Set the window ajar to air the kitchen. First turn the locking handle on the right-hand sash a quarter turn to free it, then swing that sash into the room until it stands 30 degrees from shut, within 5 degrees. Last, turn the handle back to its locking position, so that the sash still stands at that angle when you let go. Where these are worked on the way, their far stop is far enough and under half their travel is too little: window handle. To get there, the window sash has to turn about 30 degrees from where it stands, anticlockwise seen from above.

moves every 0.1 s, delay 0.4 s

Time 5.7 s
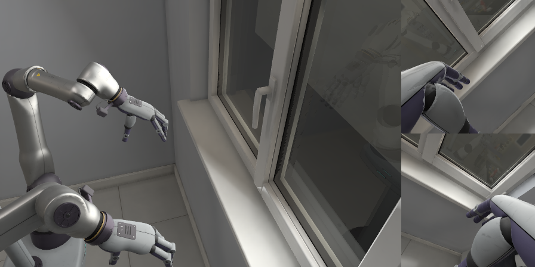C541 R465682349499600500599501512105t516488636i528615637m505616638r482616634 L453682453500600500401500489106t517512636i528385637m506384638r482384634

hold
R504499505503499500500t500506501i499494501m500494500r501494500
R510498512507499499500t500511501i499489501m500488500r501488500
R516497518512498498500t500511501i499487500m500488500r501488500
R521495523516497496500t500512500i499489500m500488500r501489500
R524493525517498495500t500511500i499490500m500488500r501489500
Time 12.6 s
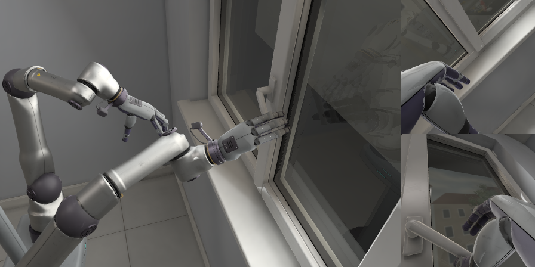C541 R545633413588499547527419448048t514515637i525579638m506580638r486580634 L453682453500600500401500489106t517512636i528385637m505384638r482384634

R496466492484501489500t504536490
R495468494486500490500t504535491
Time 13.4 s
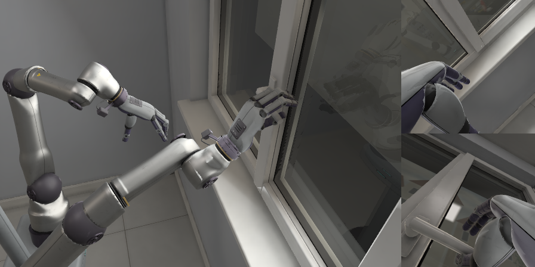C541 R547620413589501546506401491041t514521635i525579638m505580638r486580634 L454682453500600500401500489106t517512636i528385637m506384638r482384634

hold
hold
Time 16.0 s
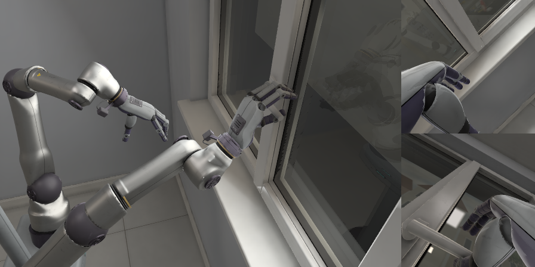C541 R547617413588499547499400499049t515514636i525579638m505580638r486580634 L454682453500600500401500489106t517512636i528385637m506384638r482384634

R463494478497488503500
R464494477498489503500
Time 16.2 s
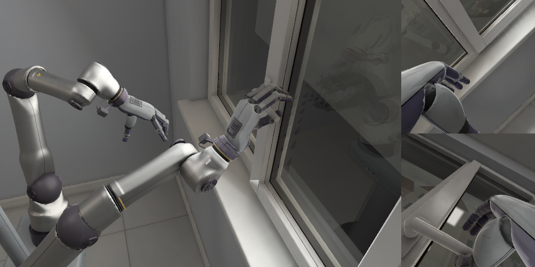C541 R544618412587499549499400500044t515519637i525579638m505580638r486580634 L454682453500600500401500489106t517512636i528385637m505384638r482384634

R465495476498489503500t506529493
R466496475497488503500t507528493
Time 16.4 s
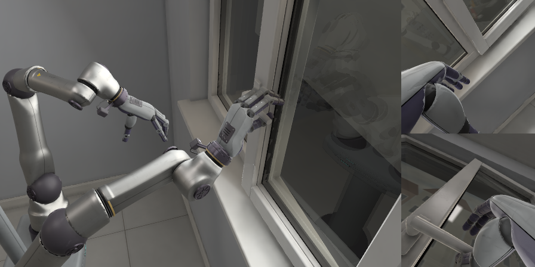C541 R537619409583502555501400501040t515523637i525579638m505580638r486580634 L454682453500600500401500489106t517512636i528385637m506384638r482384634

R469496475497488503500
R472496477497490503500t507525493
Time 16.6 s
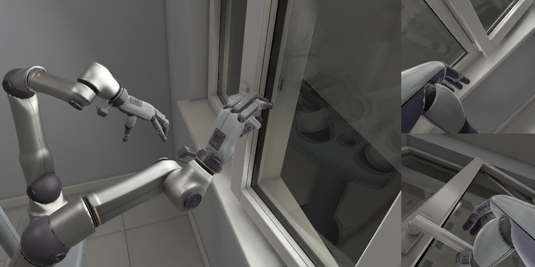C541 R530619404578504562503400503038t515524636i525579638m506580638r486580634 L453682453500600500401500489106t517512636i528385637m506384638r482384634

R477497480498491503500t508524494
R481497483498492502500t508522494
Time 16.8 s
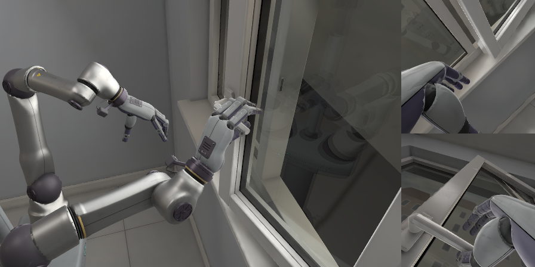C541 R522620399573506568504400504037t515526636i525579638m506580638r486580634 L453682453500600500401500489106t517512636i528385637m505384638r482384634

R485498486498494502500t507521495
R489498489499496502500t507519496
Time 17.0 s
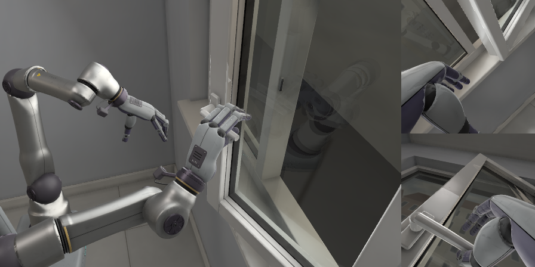C541 R517620395568508573505400506036t515527636i525579638m506580638r486580634 L453682453500600500401500489106t517512636i528385637m506384638r482384634

R493498492499497502500t507517496
R495498495499498502500t506515497
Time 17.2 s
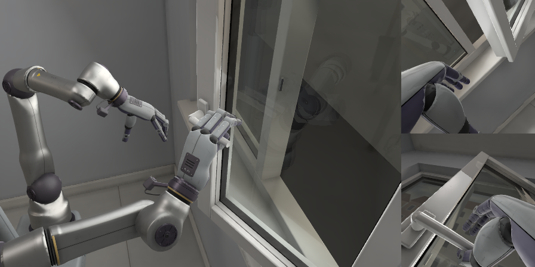C541 R511620389562510578506401509034t516529636i525579638m506580638r486580634 L453682453500600500401500489106t517512636i528385637m506384638r482384634

R496498498t506513497
Rt506512498
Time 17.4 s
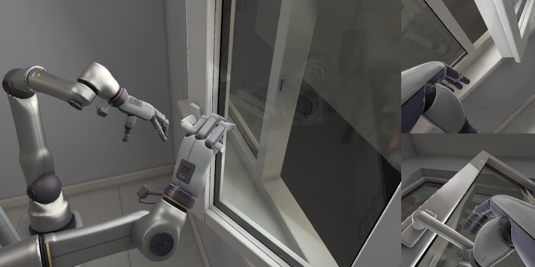C541 R508620387558511580506401510033t516530636i525579638m506580638r486580634 L453682453500600500401500489106t517512636i528385637m505384638r482384634

Rt506511498
R500499500t505510498
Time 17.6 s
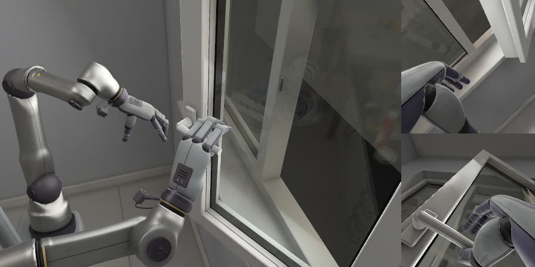C541 R506621385556512582506401510032t517531636i525579638m505580638r486580634 L453682453500600500401500489106t517512636i528385637m506384638r482384634

Rt505509498
R501504500t504508499
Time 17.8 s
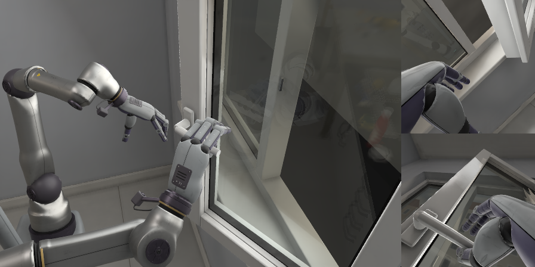C541 R505621384555513583506401511032t517531636i525579638m505580638r486580634 L453682453500600500401500489106t517512636i528385637m505384638r482384634

R502511501t504507499
R502518499502501500500t502505499
R501522497507501497500t500499500
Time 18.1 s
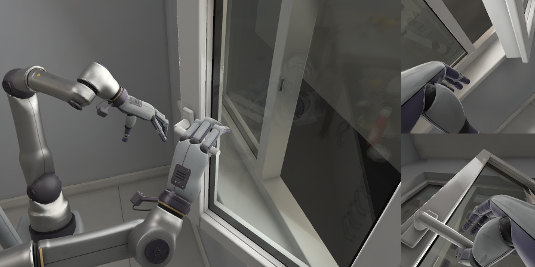C541 R505620384554513583506401511033t518530636i525579638m506580638r486580634 L453682453500600500401500489106t517512636i528385637m506384638r482384634

R498521494510501494500t496491501
R496518492511501493500t495489501
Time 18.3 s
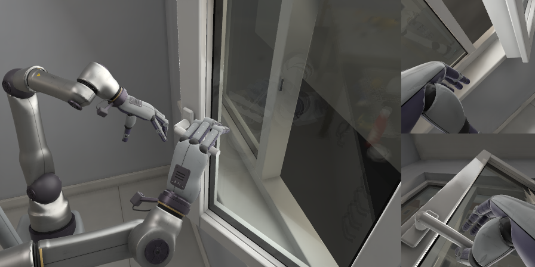C541 R504621384554512583506401511031t520532636i525579638m505580638r486580634 L453682453500600500401500489106t517512636i528385637m506384638r482384634

R498515494510501495500t496491501
R503514499507501497500
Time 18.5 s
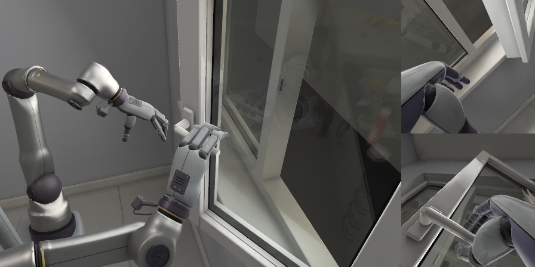C541 R504625383555509583504400508027t522535635i525579638m506580638r486580634 L453682453500600500401500489106t517512636i528385637m505384638r482384634

R504516501507501501500r500498499
R504520504508501506500i499494499
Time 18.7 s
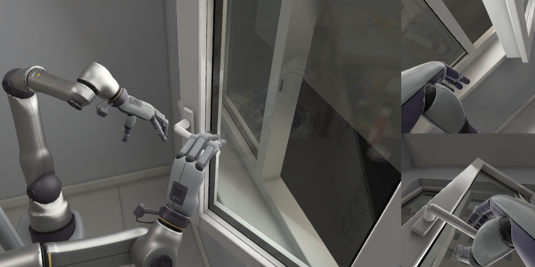C541 R503628382556499583499400499032t520531636i525579638m506580638r486580634 L453682453500600500401500489106t517512636i528385637m506384638r482384634

R503524506510501511500i499490499m500494499r501493498
R502527507512500514500t500499500i499487499m500491498r501488498
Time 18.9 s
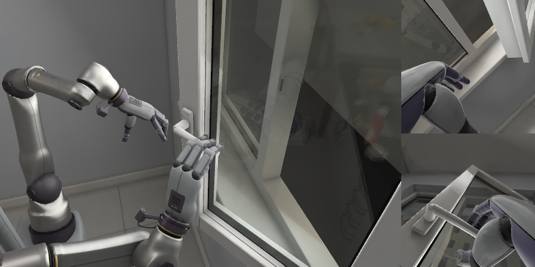C541 R502629381556490582494400492041t517525636i525584638m506582638r485583635 L453682453500600500401500489106t517512636i528385637m505384638r482384634

R500529509513500516500i499484499m500488498r501485498
R498529510513501517500i498482498m500487497r502483497
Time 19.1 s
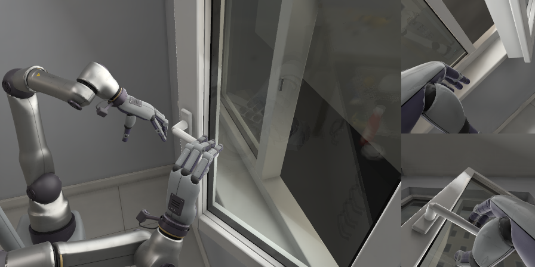C541 R502630381557485581494401486046t517524637i526588638m506585639r485588635 L453682453500600500401500489106t517512636i528385637m505384638r482384634

R497528511513501517500i498480498m500485497r502481497
R496527512513500517500i498479497m500485496r502480496
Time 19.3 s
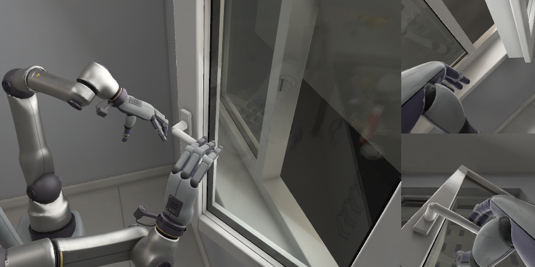C541 R501632381558482580501403478048t517524637i526589638m506588639r485591635 L453682453500600500401500489106t517512636i528385637m506384638r482384634

R494526513513500518500i498479497m500485496r502480496
R493525514512500517500i498479496r502481495
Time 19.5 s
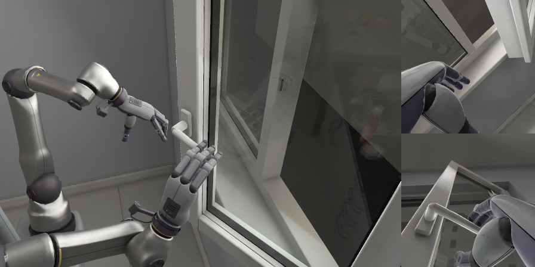C541 R500635382560480578510406468048t517523637i526589639m505587639r485590635 L453682453500600500401500489106t517512636i528385637m505384638r482384634

R492524515512500517500i498480496m500488496r502482495
R491522517512500517500i498480496m500489496
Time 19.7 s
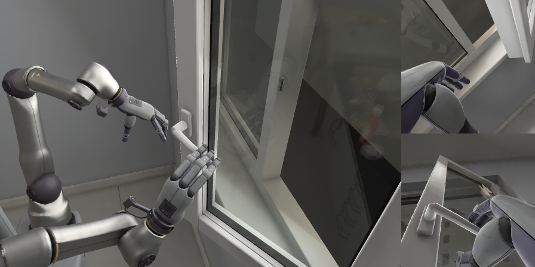C541 R499638383562479575520411458045t517523637i526586639m506584639r485587635 L453682453500600500401500489106t517512636i528385637m505384638r482384634

R489521517512500517500i498481495
R488519518512500517500i498481495r501485496
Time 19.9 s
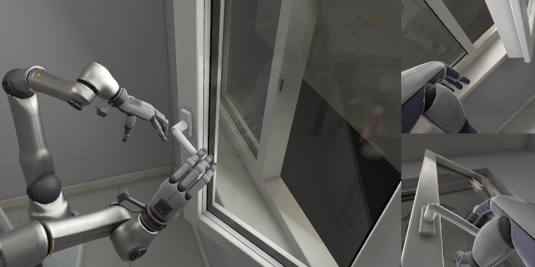C541 R498640385565478573529419450042t517523637i525584639m506581638r485583634 L453682453500600500401500489106t517512636i528385637m505384638r482384634

R487517518512500516500r501486496
R486516519513500516500m500492497
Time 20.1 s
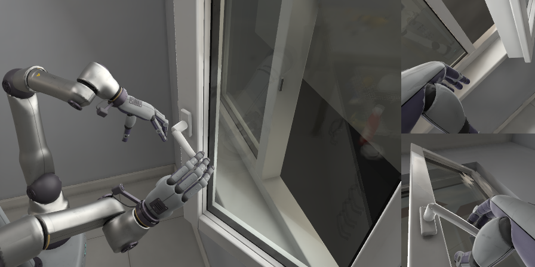C541 R496642386567478571537427442040t517523637i525582638m506579638r486580634 L453682453500600500401500489106t517512636i528385637m506384638r482384634

R485514520513500517500m500493497r501488496
R484512520512499517500i498482496m500494498r501488497
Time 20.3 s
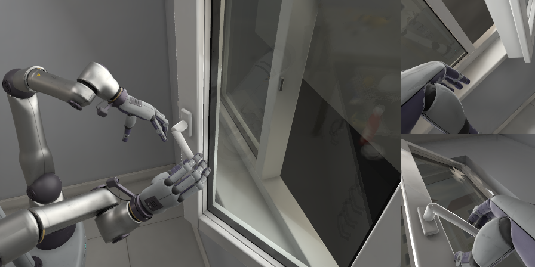C541 R494644388570479568544438435039t517523637i525581638m506578637r486579633 L453682453500600500401500489106t517512636i528385637m505384638r482384634

R484510520512499516500r501489497
R483508521512500516500m500495498
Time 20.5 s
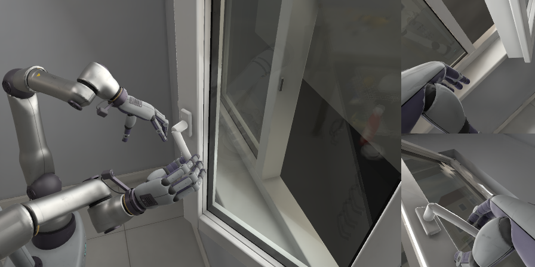C541 R492645390572479566549449429039t517523637i525580638m505577637r486578633 L453682453500600500401500489106t517512636i528385637m506384638r482384634

R483507521511499515500m500495498r501489497
R484506520510499512500m500496498r501490497
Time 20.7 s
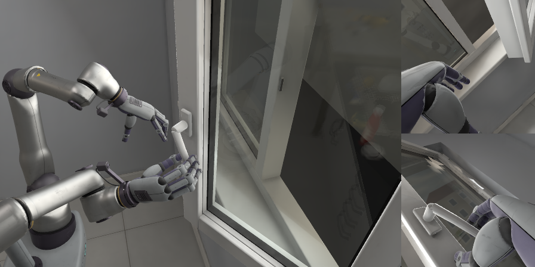C541 R490646392575481563554463425039t517523637i525580638m506577637r486578633 L453682453500600500401500489106t517512636i528385637m506384638r482384634

R486505518508499510500
R488505516505499508500i498481495
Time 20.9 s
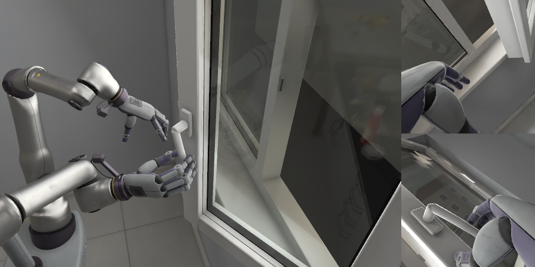C541 R488647394576482562557472422039t517523637i525580638m506577637r486578633 L453682453500600500401500489106t517512636i528385637m505384638r482384634

R489504514503499506500i498480495m500496499r501490497
R490504514502499505500
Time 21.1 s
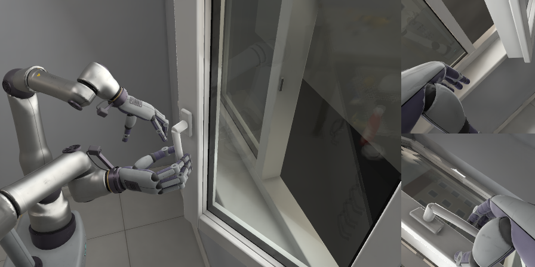C541 R485647396578485560558485420039t517523637i525580638m506578637r486578633 L453682453500600500401500489106t517512636i528385637m505384638r482384634

R491505512502499504500m500496499r501491498
R491505512i498479494
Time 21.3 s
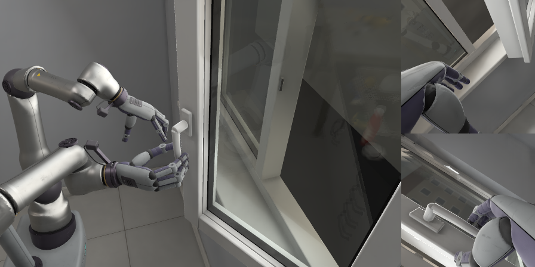C541 R484646398580486559559496419040t517523637i525581638m506578637r486579633 L454682453500600500401500489106t517512636i528385637m506384638r482384634

Ri498478494
Ri498477494m500495498
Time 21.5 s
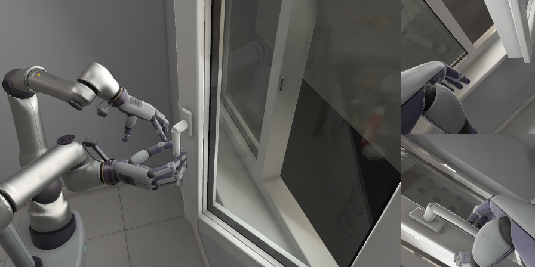C541 R483646398580487559559499419040t517523637i525581638m505579637r486579633 L454682453500600500401500489106t517512636i528385637m505384638r482384634

Rt500499500i498478494m500496498r501489497
R496505508t500493500i499483495m500502498r500495498
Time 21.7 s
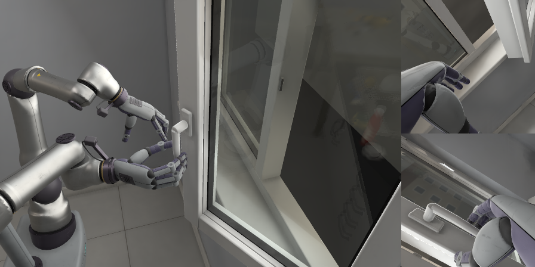C541 R483646399580487558559501419041t517523637i525582638m505580638r486581634 L454682453500600500401500489106t517512636i528385637m506384638r482384634

R502505501500500502500t500488500i499490497m500510499r500499499
R507505496501501502500t500484500i500498499m500518499r499510500
R510504492i500503500m500515501r499513500
R504503489i501511502r499515500 L500500500
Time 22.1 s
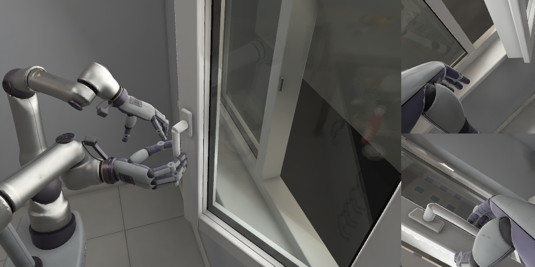C541 R483646399580488558559501419042t517523637i525582638m505580638r486581634 L454682453500600500401500489106t517512636i528385637m505384638r482384634

R493503486i501516501r499510500
R478504482i501514501
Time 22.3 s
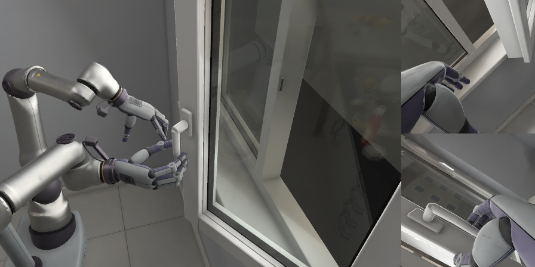C541 R483646398580488559559501420046t517518637i525579637m505582636r486580633 L453682453500600500401500489106t517512636i528385637m506384638r482384634

R466505477i501510500
R463505476
